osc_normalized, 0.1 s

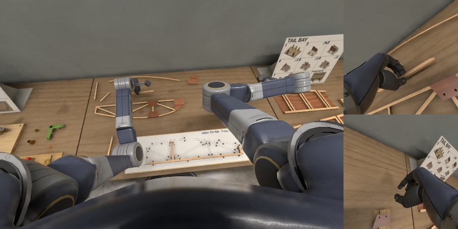R 467 -522 152, 0 0 -100, 91 -42 0, 6, tips 15 32 124, 16 62 126, 6 44 75, -10 40 66, -21 39 60. L 602 158 68, 1 0 -100, -100 -4 -1, 4, tips 15 -38 125, 24 -56 125, 6 -57 125, -10 -42 57, -22 -42 52. Base. Head -6 63. Camera 98 -7 716, 45 -4 -89, -10 -100 0

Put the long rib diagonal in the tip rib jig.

[0.000, 0.000, 0.000, 0.000, 0.000, 0.000, 0.87, 0.000, 0.000, 0.000, 0.000, 0.000, 0.000, 0.000, 0.000, 0.000, 0.000, 0.000, 0.000, 0.000, 0.000, 0.000, -0.091, -0.070, 0.014, 0.000, -0.002, 0.025, 1.00, 0.000, 0.000, 0.000, 0.000, 0.000, 0.000, 0.000, 0.000, 0.000, 0.000, 0.000, 0.000, 0.000, 0.000, 0.000, 0.000, 0.000, 0.000, 0.000, 0.000]
